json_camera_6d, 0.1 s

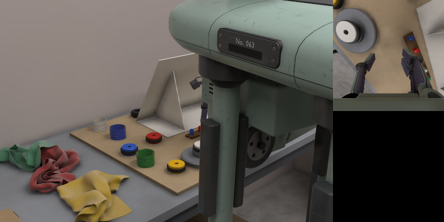R 145 37 1396, -10 94 32, -21 -33 92, 68. Base. Camera 613, -2 -94 -35
{"arm": {"position": [0.145, 0.037, 1.396], "rotation": [-0.973, -0.022, -0.232, -0.211, -0.332, 0.919], "gripper": 0.068}, "base": [0.000, 0.000, 0.000]}

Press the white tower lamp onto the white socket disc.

{"arm": {"position": [0.158, 0.025, 1.442], "rotation": [-0.976, 0.027, -0.215, -0.211, -0.339, 0.917], "gripper": 0.068}, "base": [0.000, 0.000, 0.000]}
